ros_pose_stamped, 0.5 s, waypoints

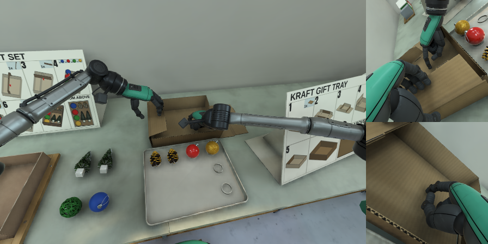R 523 -188 7, 6 1 -100, 100 -1 6, 0, tips 32 78 94, 29 109 122, 5 41 64, -10 38 59, -22 38 54. L 580 -11 88, -1 -18 -98, 3 98 -18, 50, tips 14 -15 124, 21 -80 126, 4 -79 125, -13 -79 122, -27 -81 110. Base. Head -14 38. Camera 141 -20 483, 67 -19 -72, -24 -97 3
right_pose: {position: {x: 0.5235, y: -0.1880, z: 0.0068}, orientation: {x: 0.709, y: 0.705, z: 0.024, w: 0.015}}
right_gripper: {position: 0.0000}
right_thumb: {thumb_x: 0.0322, thumb_y: 0.0779, thumb_z: 0.0940}
right_index: {index_x: 0.0288, index_y: 0.1094, index_z: 0.1216}
right_middle: {middle_x: 0.0051, middle_y: 0.0406, middle_z: 0.0637}
right_ring: {ring_x: -0.0099, ring_y: 0.0377, ring_z: 0.0587}
right_little: {little_x: -0.0219, little_y: 0.0377, little_z: 0.0544}
left_pose: {position: {x: 0.5802, y: -0.0111, z: 0.0881}, orientation: {x: -0.015, y: -0.996, z: 0.088, w: 0.002}}
left_gripper: {position: 0.0497}
left_thumb: {thumb_x: 0.0145, thumb_y: -0.0149, thumb_z: 0.1240}
left_index: {index_x: 0.0212, index_y: -0.0802, index_z: 0.1259}
left_middle: {middle_x: 0.0039, middle_y: -0.0790, middle_z: 0.1254}
left_ring: {ring_x: -0.0129, ring_y: -0.0786, ring_z: 0.1217}
left_little: {little_x: -0.0275, little_y: -0.0807, little_z: 0.1097}
base: {forward: 0.0000, left: 0.0000, turn_left: 0.000}
head: {pan: -0.243, tilt: 0.664}

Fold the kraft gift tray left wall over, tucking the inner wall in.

right_pose: {position: {x: 0.5196, y: -0.1894, z: -0.0074}, orientation: {x: 0.709, y: 0.706, z: -0.001, w: -0.001}}
right_thumb: {thumb_x: 0.0326, thumb_y: 0.0784, thumb_z: 0.0939}
right_index: {index_x: 0.0278, index_y: 0.0954, index_z: 0.1256}
right_middle: {middle_x: 0.0050, middle_y: 0.0406, middle_z: 0.0636}
right_ring: {ring_x: -0.0102, ring_y: 0.0370, ring_z: 0.0594}
right_little: {little_x: -0.0216, little_y: 0.0378, little_z: 0.0543}
left_pose: {position: {x: 0.5814, y: -0.0173, z: 0.0737}, orientation: {x: -0.015, y: -0.996, z: 0.087, w: 0.003}}
left_gripper: {position: 0.0491}
left_thumb: {thumb_x: 0.0146, thumb_y: -0.0155, thumb_z: 0.1241}
left_index: {index_x: 0.0211, index_y: -0.0788, index_z: 0.1259}
left_middle: {middle_x: 0.0039, middle_y: -0.0789, middle_z: 0.1247}
left_ring: {ring_x: -0.0129, ring_y: -0.0780, ring_z: 0.1218}
left_little: {little_x: -0.0274, little_y: -0.0808, little_z: 0.1096}
